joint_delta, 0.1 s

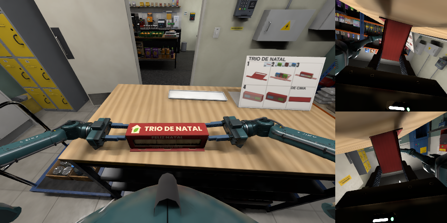R joints 52 69 -77 99 -13 58 -108, 404 -172 82, 0 99 -12, -100 0 0, 56. L joints 44 68 -68 98 -13 60 -110, 403 176 80, 0 -100 -6, 100 0 0, 48. Torso joints 412. Base. Head 0 41. Camera 113 0 447, 75 0 -66, 0 -100 0

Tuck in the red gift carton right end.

R499503501497501505499499 B500500500
